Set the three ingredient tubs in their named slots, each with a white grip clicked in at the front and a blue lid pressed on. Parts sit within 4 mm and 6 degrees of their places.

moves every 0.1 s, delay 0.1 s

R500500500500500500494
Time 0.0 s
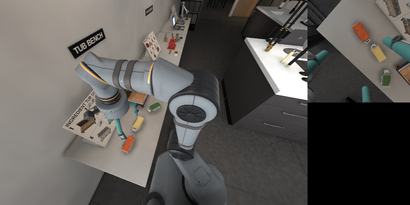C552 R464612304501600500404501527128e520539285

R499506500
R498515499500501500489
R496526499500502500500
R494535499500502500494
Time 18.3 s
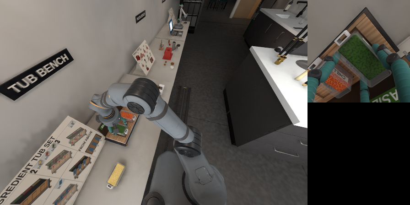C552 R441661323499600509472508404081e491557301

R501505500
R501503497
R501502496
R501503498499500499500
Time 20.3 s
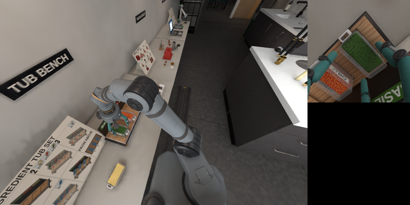C552 R441658323500600499471499404097e491557304

R503490460500528500500
R503499455500531500504
R504505453499532499500
R504507452499532500500
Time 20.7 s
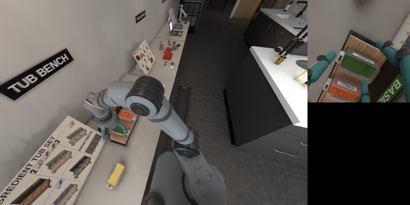C552 R443653308500600500437500423102e494551295

R504508452499532500500
R504509453499532500500
R504510454499532500500
R504511453499532500503
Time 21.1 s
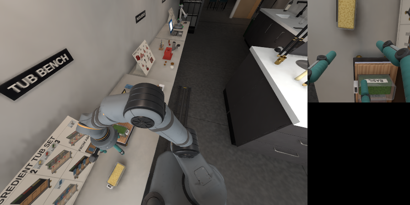C552 R445656287500600500408500461102e494549286

R504513454499532499500
R503516456500532499500
R503518462500529500500
R503518469499524500500
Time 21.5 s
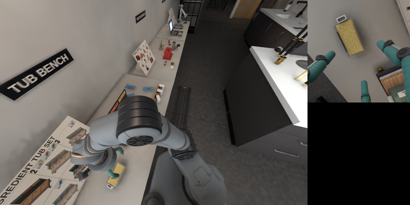C552 R447662267500600500400500509105e491549275

R502516480499518500500
R501513490499512500500
R500508497499506500500
R500503500
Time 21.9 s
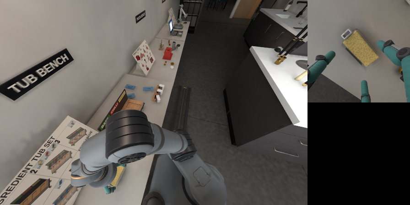C552 R448669258501600500407500537105e487552270

R500500500500500501500
hold
hold
R500505501500500500497
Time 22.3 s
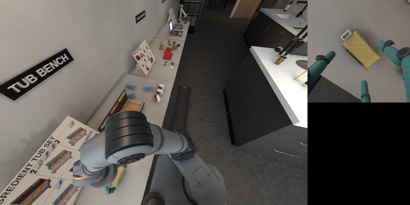C552 R448670257500600500408500539105e486552269

R500510501
R500513501500499500500
R500515500
R500520500
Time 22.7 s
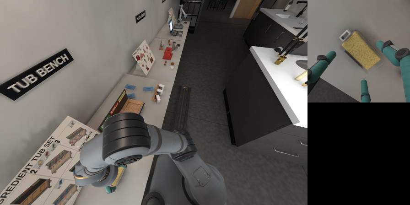C552 R448674258500600500408500538102e484554269

R500522500
R500518500
R500511500500500500468
R500505500
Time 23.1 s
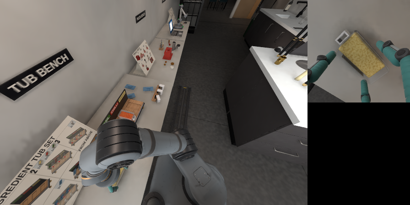C552 R448682258500600500407500538102e480559268

R500502500
hold
hold
hold
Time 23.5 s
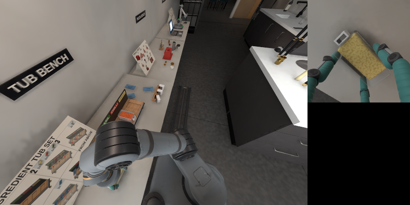C552 R448684258500600500407500538083e479560267

hold
hold
R500494500
R500486501500499500500
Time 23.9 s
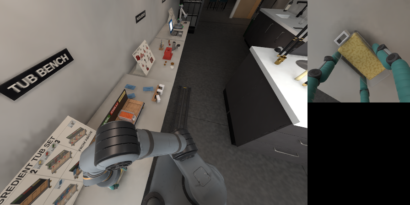C552 R448684258500600500407500538081e479560267

R500475502500493500500
R501466503500487499500
R501460506500483499500
R501459510500482499500
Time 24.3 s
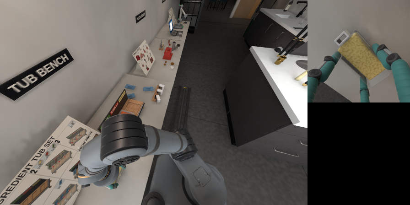C552 R448674259501600500404501528081e485554269

R501461516501481499500
R502464522501481499500
R502468528501482499500
R503473534501482499500
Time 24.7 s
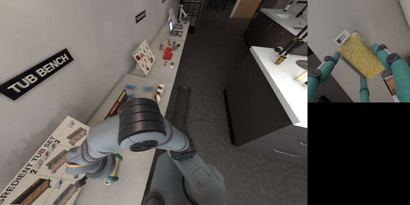C552 R448657265501600500400501500081e494547275

R503479538501481499500
R504485540501481499500
R504490542502482499500
R503494543502482499500
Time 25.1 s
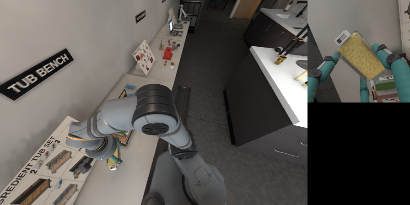C552 R450647281502600501404503472081e500545282

R504497544501482499500
R504499544501481500500
R504499544502481500500
R504499543502482500500
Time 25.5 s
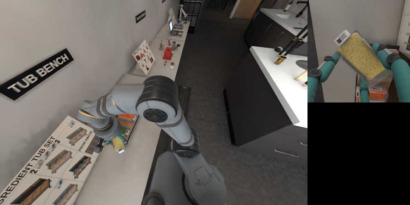C552 R451646300503600503416504447081e502546290

R503499543502482500500
R503499543502481500500
R504499544502481500500
R504499544502482500500
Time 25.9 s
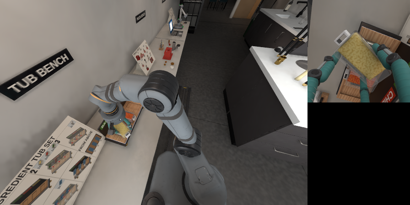C552 R452645319502600506434505425081e503548297

R504498543501482500500
R504499543501482500500
R504500544502482500500
R503500545502483500500
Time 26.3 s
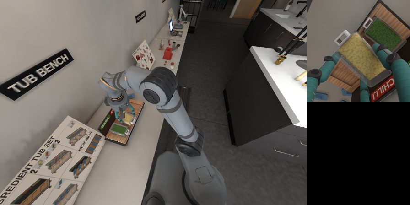C552 R454645338500600506457506410081e503551306

R504501548502490500500
R504504552
R504510553
R504517549
